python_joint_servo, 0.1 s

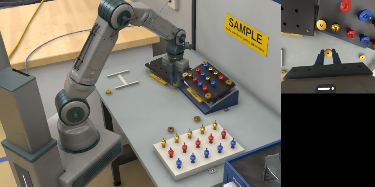R joints 33 28 19 104 -11 50 -4, 528 -152 885, -1 0 -100, -8 -100 0, 24. Torso joints 436. Base. Camera -667 -939 1782, 64 53 -55, 60 -80 -7
arm.servo_j([0.577, 0.485, 0.338, 1.819, -0.200, 0.878, -0.070])
arm.gripper.move(0.024)
torso.move(0.436)
base.move(0.000, 0.000, 0.000)

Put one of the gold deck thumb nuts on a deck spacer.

arm.servo_j([0.440, 0.520, 0.259, 1.716, -0.165, 0.930, 0.276])
arm.gripper.move(0.000)
